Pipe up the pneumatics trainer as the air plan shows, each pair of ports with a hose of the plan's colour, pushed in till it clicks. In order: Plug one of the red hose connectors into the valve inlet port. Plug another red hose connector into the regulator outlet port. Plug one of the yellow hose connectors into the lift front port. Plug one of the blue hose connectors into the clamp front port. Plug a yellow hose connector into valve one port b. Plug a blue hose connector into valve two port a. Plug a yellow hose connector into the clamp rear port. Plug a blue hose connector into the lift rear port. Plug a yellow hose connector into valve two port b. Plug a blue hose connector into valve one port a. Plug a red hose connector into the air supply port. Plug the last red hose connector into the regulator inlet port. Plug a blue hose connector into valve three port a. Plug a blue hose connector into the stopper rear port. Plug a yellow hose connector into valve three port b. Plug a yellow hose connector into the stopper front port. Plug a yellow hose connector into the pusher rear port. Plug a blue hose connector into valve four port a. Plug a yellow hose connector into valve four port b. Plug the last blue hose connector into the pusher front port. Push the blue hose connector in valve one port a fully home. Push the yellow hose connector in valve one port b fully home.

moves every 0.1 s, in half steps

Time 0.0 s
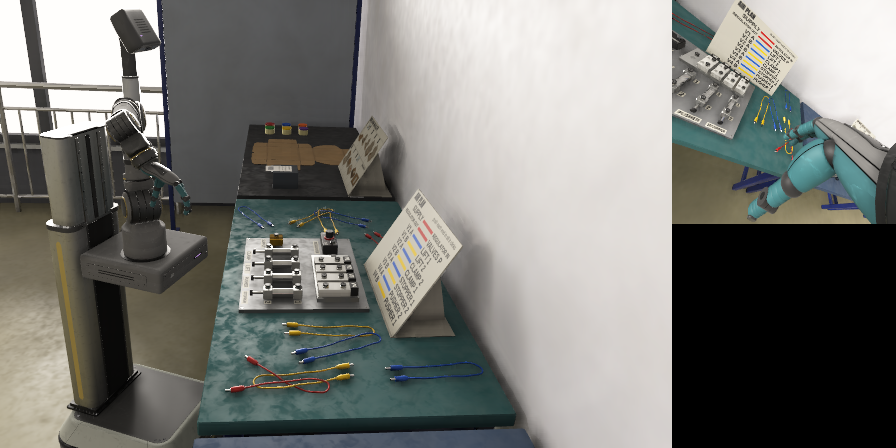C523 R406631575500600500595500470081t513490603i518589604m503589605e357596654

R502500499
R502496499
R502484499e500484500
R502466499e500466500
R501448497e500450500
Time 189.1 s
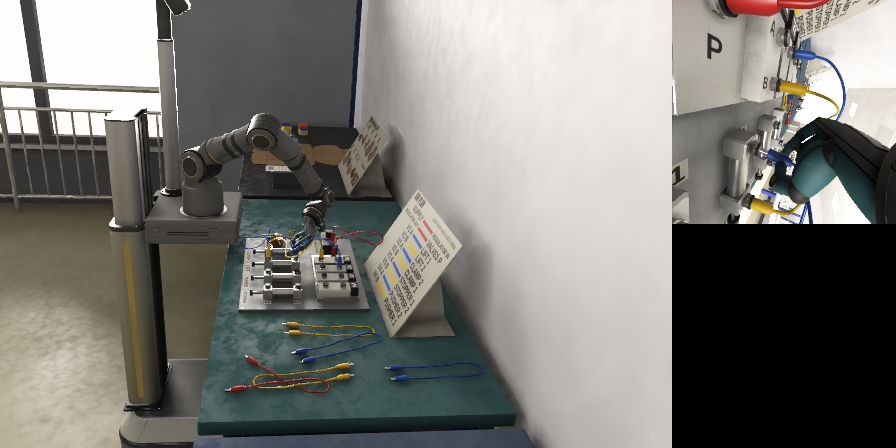C523 R478689642429561465538492408001t514530590i515548591m506538552e454601656

hold
Rt502511495i502490495m500500501
Rt502513493i502488493
Rt503515492i503487492
Rt503516491i503485491
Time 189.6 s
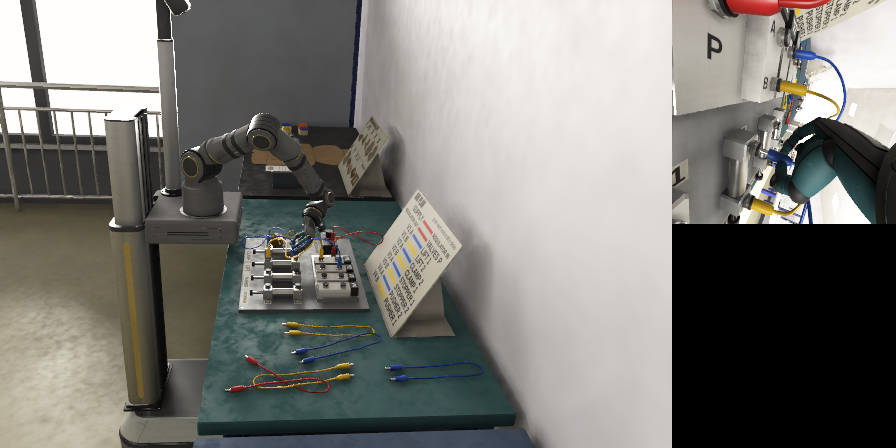C523 R478689642429561465538492408000t513530590i516548591m506538553e454602656

R500500500t504518488i503483488
hold
Rt504518489
Ri504483489
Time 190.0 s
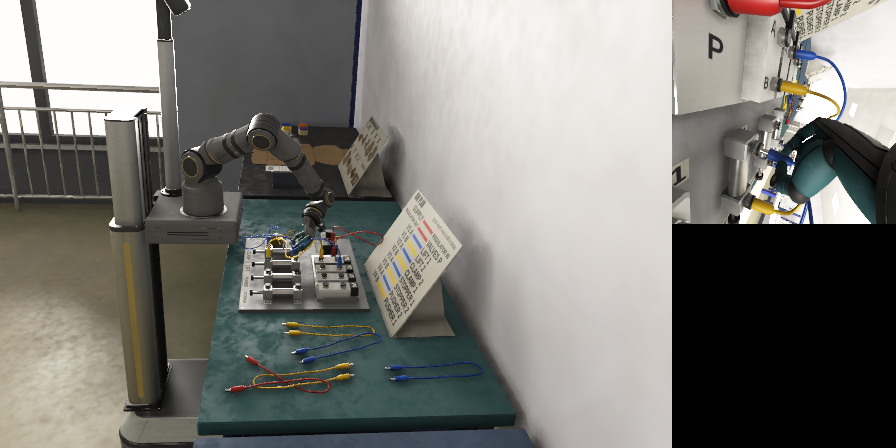C523 R478689642429561465538492408000t513530590i515548591m506538553e454602656

hold
hold
R502502499t503515491i503486491
R503504501t502511494i502490494m500500499
R505504502t502508496i501492496
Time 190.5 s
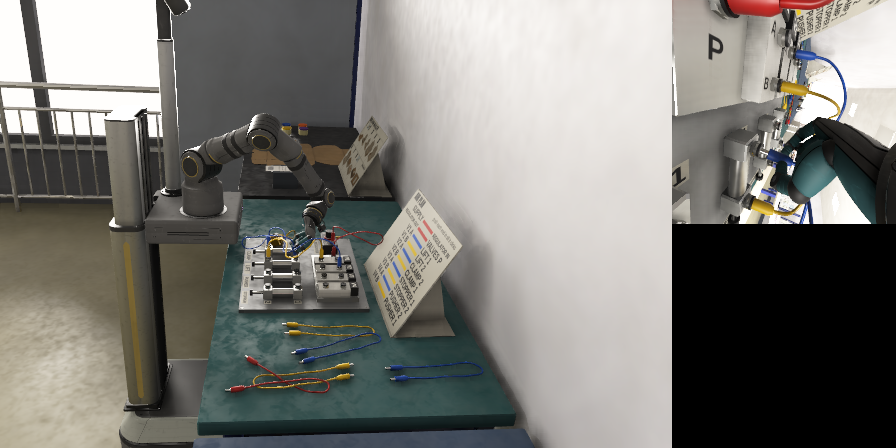C523 R478689642429561465538492408000t513530590i516548591m506538552e454602656

R508504503t503509495i502491495
R510504504t503511494i502489494
R511504506t504513493i503487493m500500501
Rt503515492i501485491
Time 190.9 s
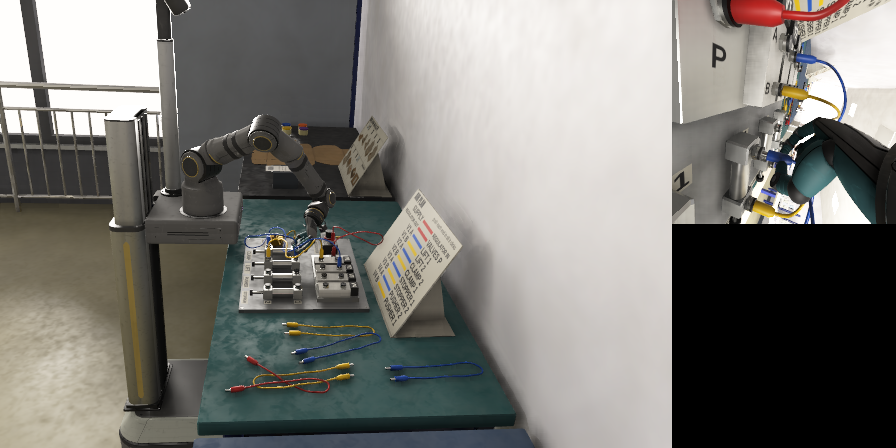C523 R479690643429561465538492408000t513530590i516548591m506538552e455603657

R506502504t504517490i502484490
Rt505519488i504483488
hold
Rt505518488
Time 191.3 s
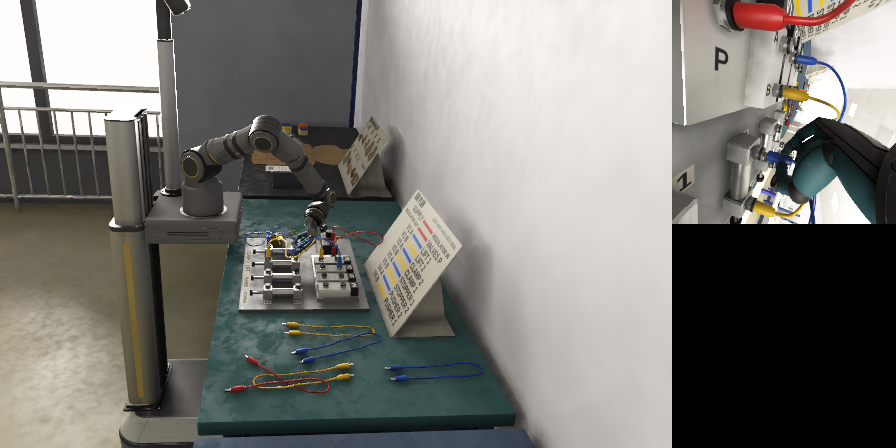C523 R479690643429561465538492408000t512530590i515548591m506538553e455603657

hold
hold
hold
R503502501498500496500
R503502503495500493500t505519487i504482487
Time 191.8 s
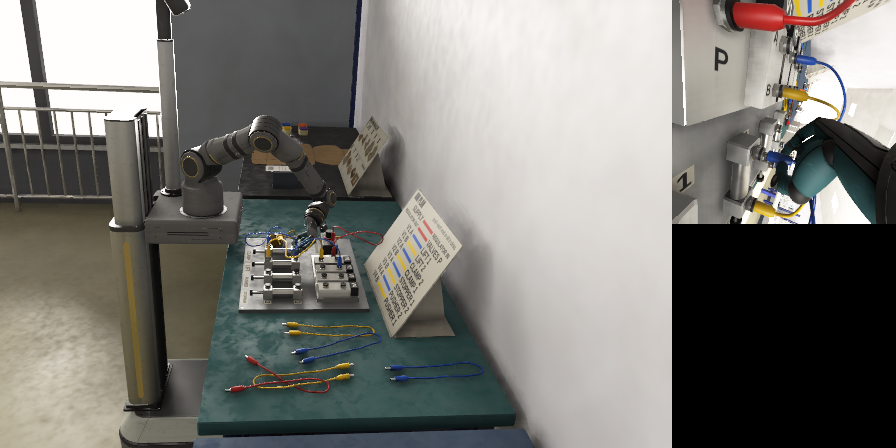C523 R479690643429561465538491408000t512530590i515548591m506538553e455603657

R503504503
R503508503
R503512501
R503516501
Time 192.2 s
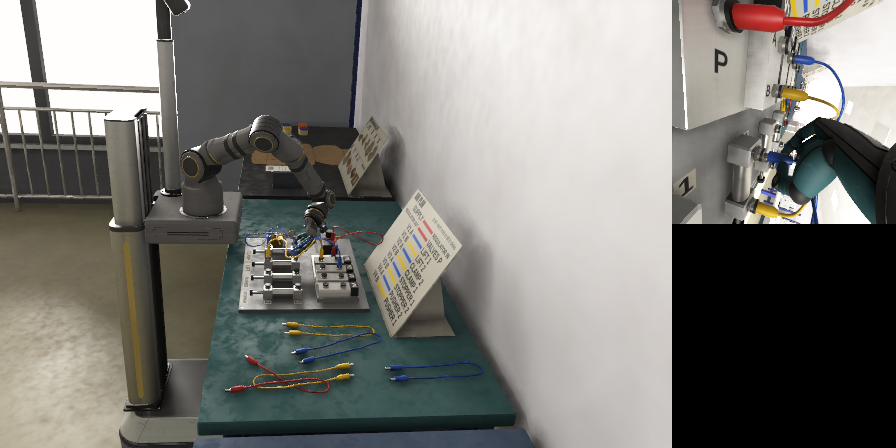C523 R479690643430562464538488408000t511531589i515548591m506538553e456603657

R503518501
R503518503
R503516503
hold
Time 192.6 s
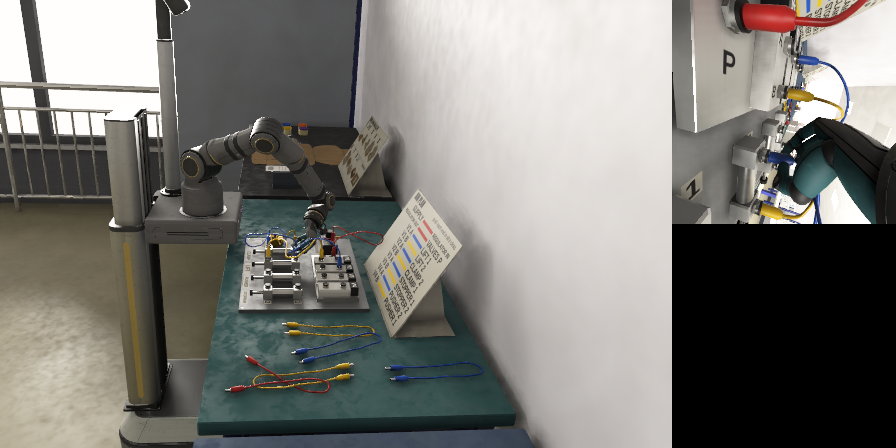C523 R479692643430562464538488408000t511531589i515548591m506538553e457604657

hold
R503504503
R503502503
R503498503
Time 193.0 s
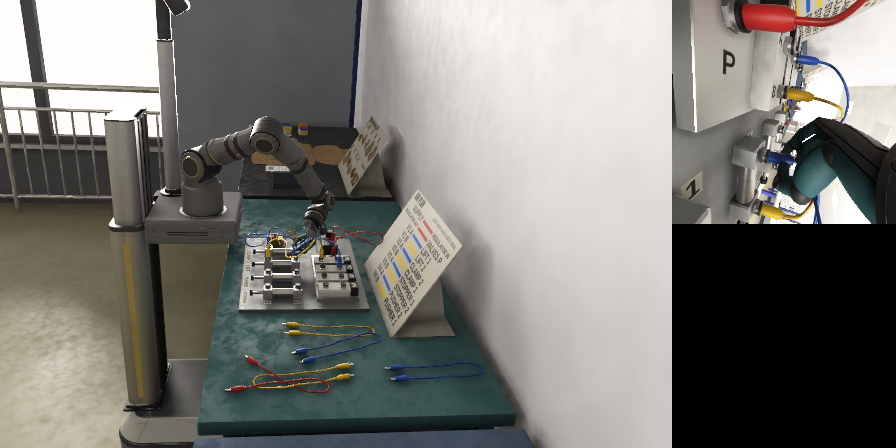C523 R479692643431562464538488408000t511531589i515548591m506538553e456604657

R503494503
Rt508519488
hold
hold
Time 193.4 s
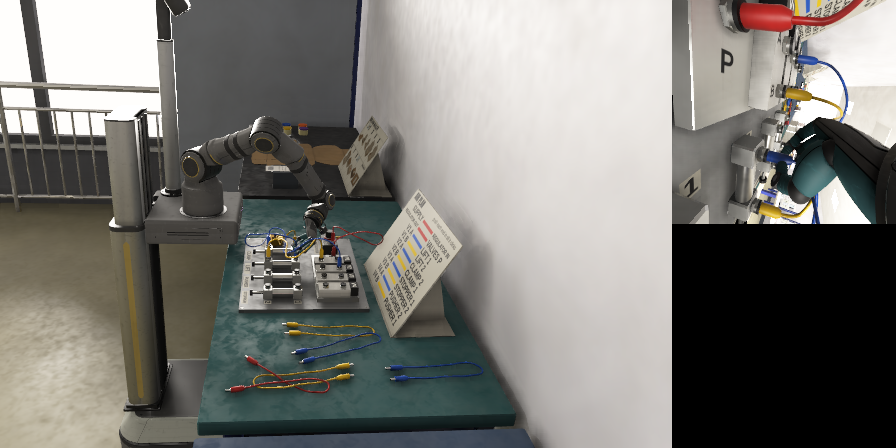C523 R479691643430562464538489408000t513531590i516548591m506538553e456604657

hold
R500500500500500500500
hold
hold
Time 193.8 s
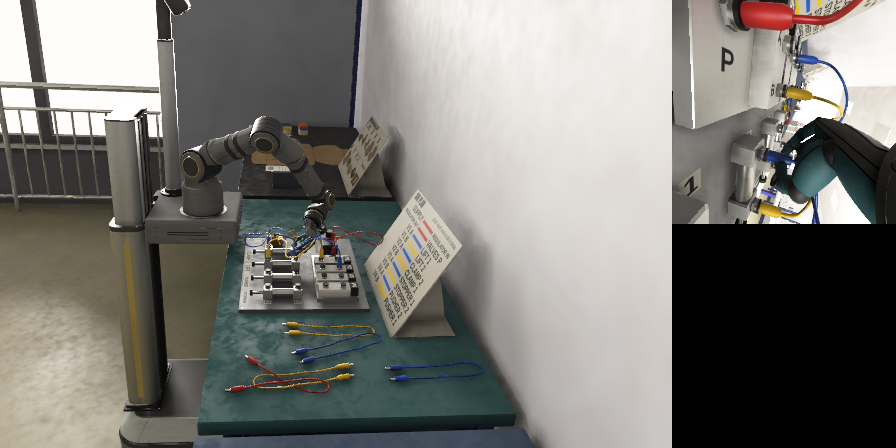C523 R479691643430562464538489408000t513531590i516548591m506538553e456604657

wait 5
Rt506519487i504483488
Rt503510495i502491495
R504498500t500499500i500499500
R505498502i500501500
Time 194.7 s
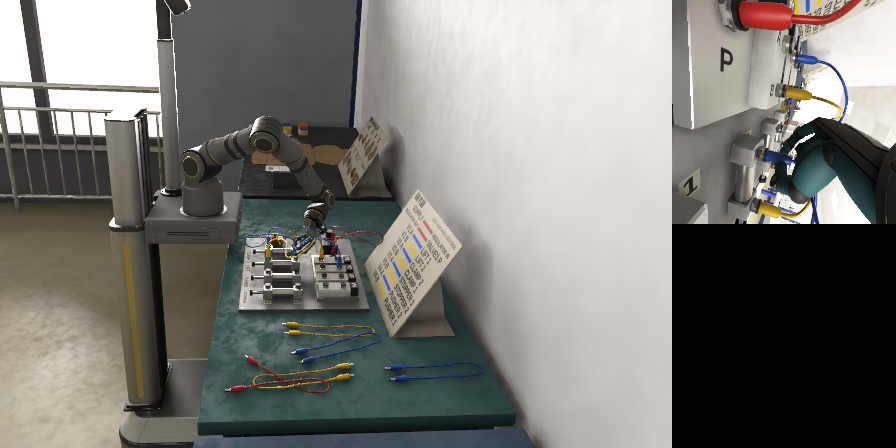C523 R479691643430562464538489408002t513529590i516549592m506538553e456604657

Rt500498500i499501500
R503500501t500498499i499502499
Rt500497499i499502499
Rt501493501i499507499m500499504
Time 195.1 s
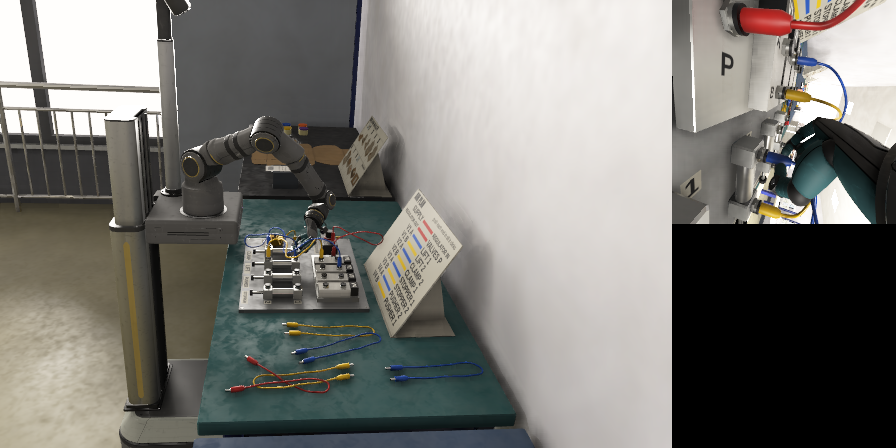C523 R479691644430562464538489408006t513527590i515552591m506538553e456604658

Rt501494501m500500505
Rm500500505
Rm500500505
Rm500499504
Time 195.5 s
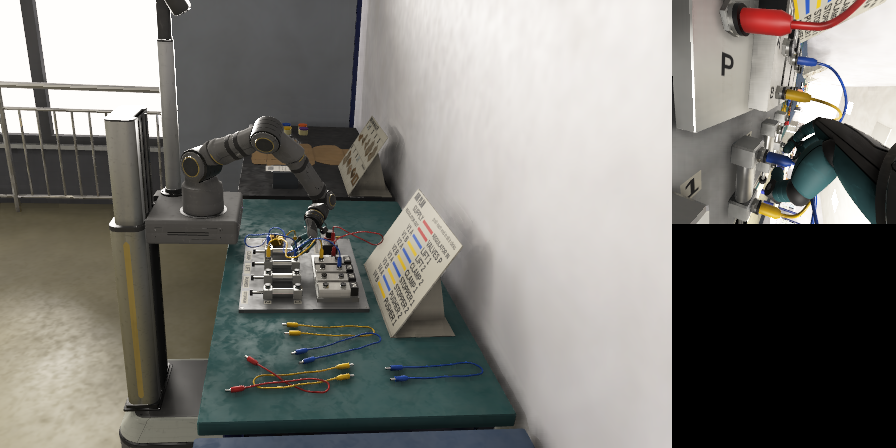C523 R479691643430562464538489408013t514522591i515558591m506537559e456604658

Rm500499504
hold
hold
R517480508
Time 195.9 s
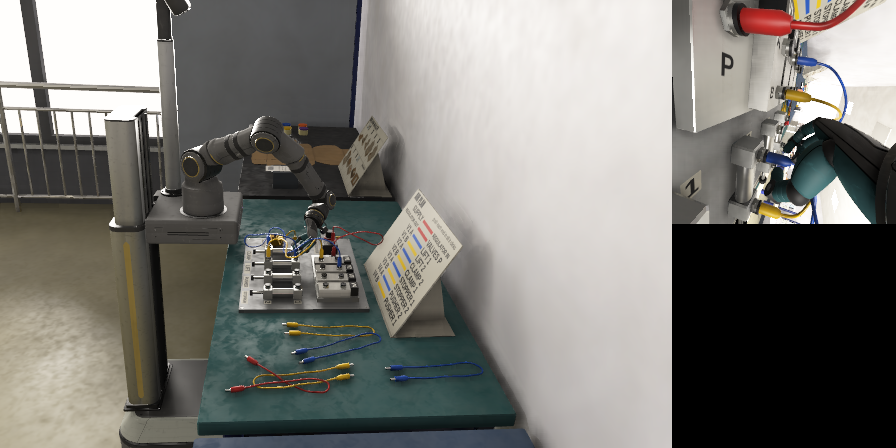C523 R480691644430562464538489408013t514521591i515558591m506536562e456604658

R533456516
R545422524502498495500
R544400527506498489500
R533396532511496476500
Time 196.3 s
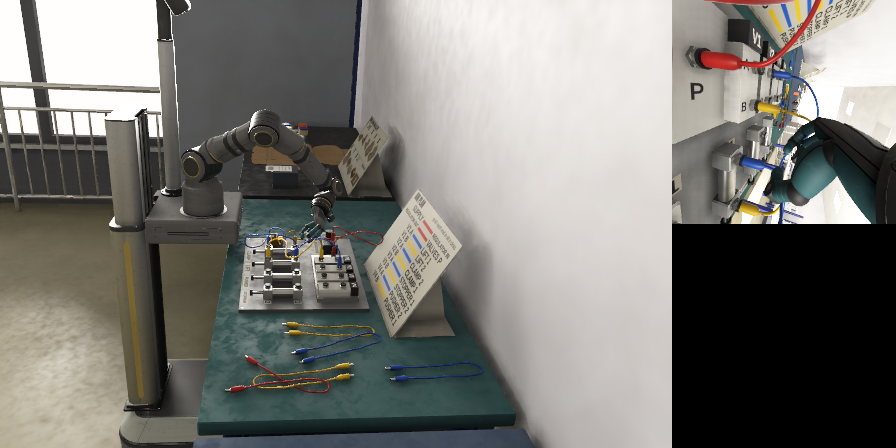C523 R486680647433565464538489408013t514521591i515558591m506536562e455600660

R521404539518496466500
R516422554523494458500
R517438571526494454500
R522456588526494454500
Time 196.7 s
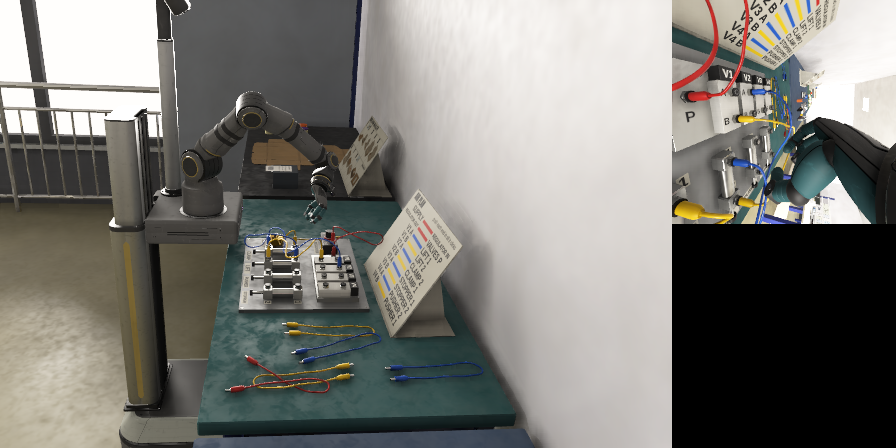C523 R489669656450582471539491408013t514521591i515558591m506536562e445588662

R527472604528494453500e463462520
R530488616528494453500e476476521
R531502624528492453500e489486520
R531518628528492453500
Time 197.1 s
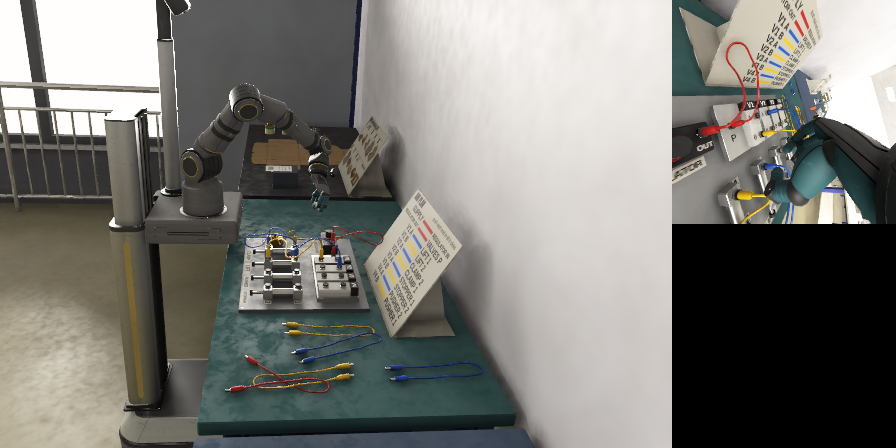C523 R494667674473595482541494409013t514521591i515558591m506536562e440583665

R531530628528492453500
R531544624529492455500
R529558618529490455500
R527572608531490454500
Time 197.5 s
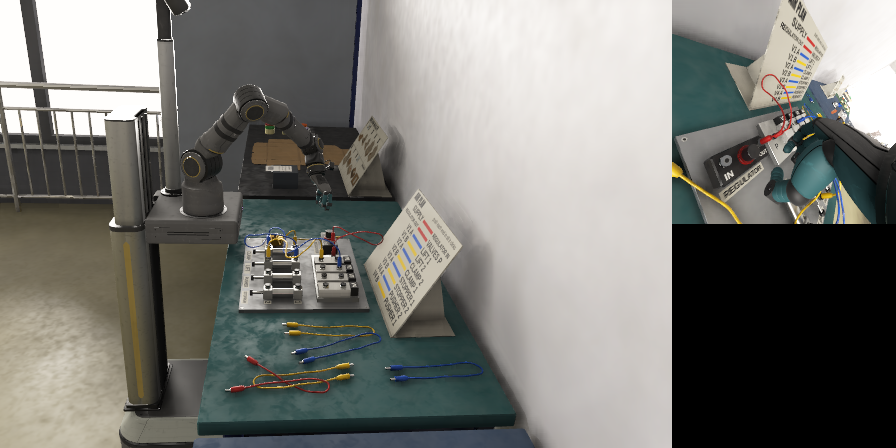C523 R500674693497600495544497410013t514521591i515558591m506536562e443584669

R523582595528490453500
R517588575527490456500
R511590556525492461500
R505584537522492469500
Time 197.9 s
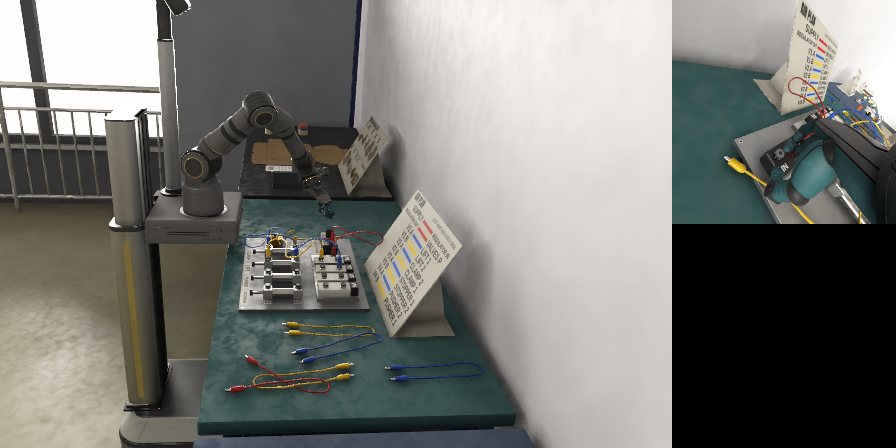C523 R504687705520598509548499412013t514521591i515558591m506536562e449589673

R502576521517494478500e536540508
R499552509
hold
hold
